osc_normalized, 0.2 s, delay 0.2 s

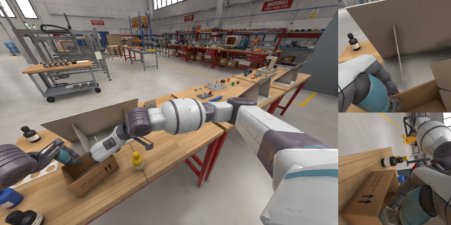R 627 13 983, 65 20 -74, -24 97 6, 0, tips 22 49 153, 30 67 155, 5 67 154. L 694 130 937, 4 -34 -94, -97 -22 4, 0, tips 21 -49 153, 28 -67 154, 5 -67 154. Base. Head -34 34. Camera 208 -50 1412, 68 -46 -57, -56 -83 0

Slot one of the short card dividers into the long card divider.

[0.000, 0.000, 0.000, 0.000, 0.000, 0.000, 1.00, 0.000, 0.000, 0.000, 0.000, 0.000, 0.000, 0.000, 0.000, 0.000, 0.005, 0.006, 0.000, -0.005, 0.018, 0.000, 1.00, 0.000, 0.000, 0.000, 0.000, 0.000, 0.000, 0.000, 0.000, 0.000, 0.000, 0.000, 0.000, 0.000, 0.000]
